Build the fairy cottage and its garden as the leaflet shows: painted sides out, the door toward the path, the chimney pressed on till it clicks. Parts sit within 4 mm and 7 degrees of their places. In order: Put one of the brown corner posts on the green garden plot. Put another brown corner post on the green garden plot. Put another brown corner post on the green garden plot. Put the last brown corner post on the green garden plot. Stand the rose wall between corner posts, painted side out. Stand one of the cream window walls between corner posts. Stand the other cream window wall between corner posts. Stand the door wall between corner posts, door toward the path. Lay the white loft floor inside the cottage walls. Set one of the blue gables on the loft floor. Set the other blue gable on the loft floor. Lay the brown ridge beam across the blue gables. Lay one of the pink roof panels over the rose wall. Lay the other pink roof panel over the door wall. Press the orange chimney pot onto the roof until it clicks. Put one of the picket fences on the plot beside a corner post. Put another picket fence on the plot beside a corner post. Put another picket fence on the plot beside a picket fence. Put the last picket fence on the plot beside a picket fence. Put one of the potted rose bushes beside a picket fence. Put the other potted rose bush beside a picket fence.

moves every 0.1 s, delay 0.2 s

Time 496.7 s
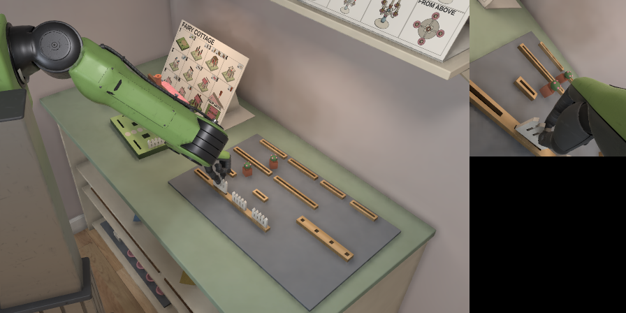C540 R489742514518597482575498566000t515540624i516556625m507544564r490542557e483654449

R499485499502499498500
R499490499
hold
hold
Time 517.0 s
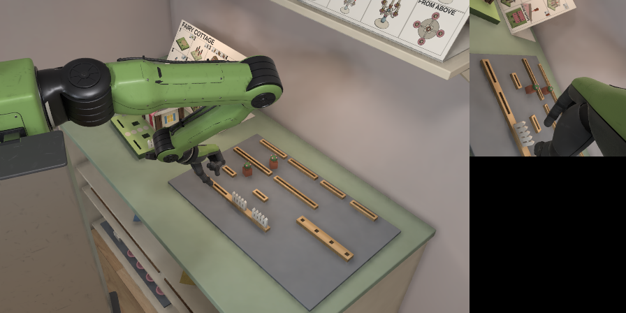C540 R486717490537593490542493590015t515526625i515567626m506544574r490540566e512624461

hold
hold
hold
hold
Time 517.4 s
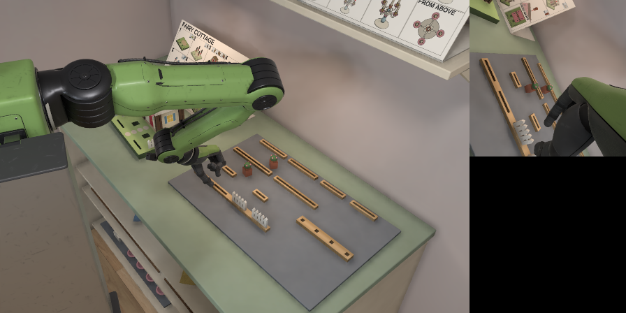C540 R486717489536593491542493590015t515526625i515567626m506544574r490540566e512624460

R503502500501502501500
R505505503503504502500
R508508505504506503500
R510509506504507504500
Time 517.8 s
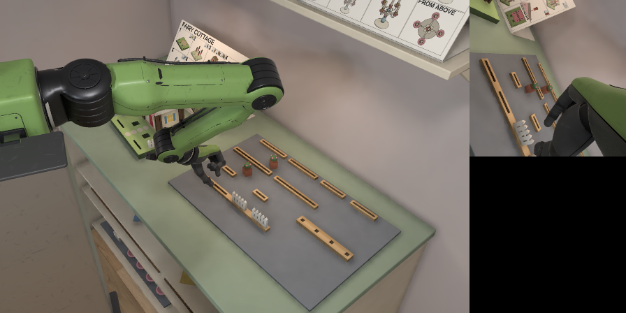C540 R486717489536593491543492590015t515526625i515567626m506544574r490540566e512624460

R511510506505508504500
R512509506505508504500
R513509505506508504500
R513509505506508504500
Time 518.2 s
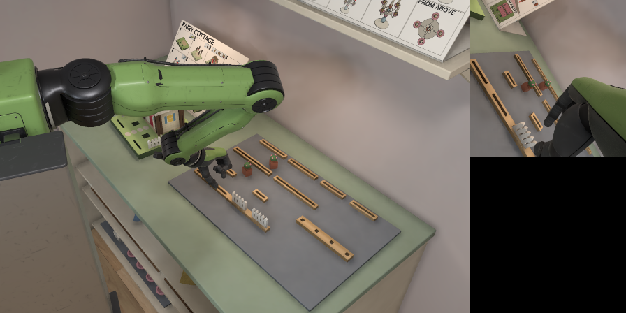C540 R490721491530595493553489584015t515526625i515567626m506544574r490540566e513625458

R513509506505508504500
R513508506505508504500
R514507505506508504500
R514507504506508504500
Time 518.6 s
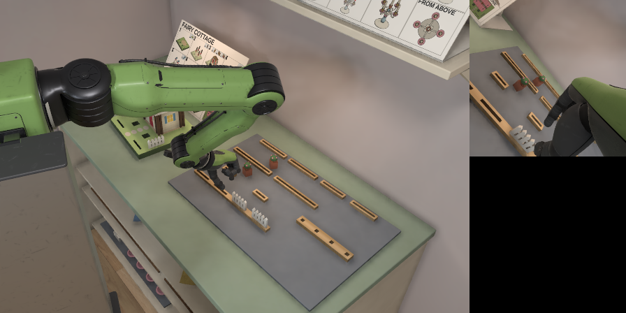C540 R496725494524597497563487576015t515526625i515567626m506544574r490540566e513626457

R514508505505507504500
R514509504504507505500
R511511503503505505500
R507512502501502506500
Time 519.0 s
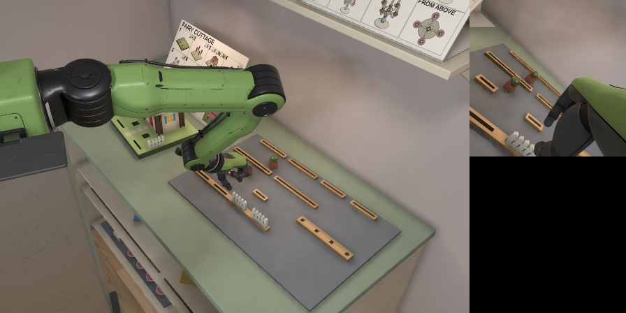C540 R501729496518598503572485568015t515526625i515567626m506544574r490540566e513626456

R503511501500500506500
R501510501499499505500
R499508501499498504500
R500506500499499503500
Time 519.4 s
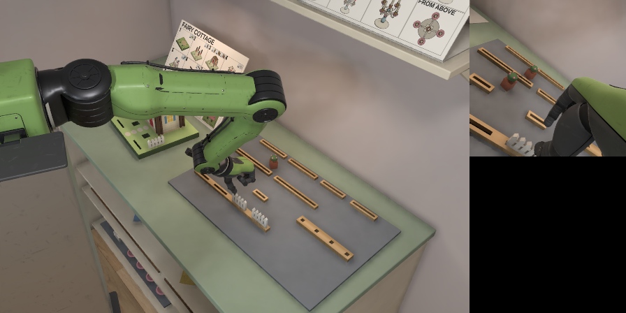C540 R505733497509599504576490564015t515526625i515567626m506544574r490540566e514628453

R500503500
R500501500500500501500
hold
hold
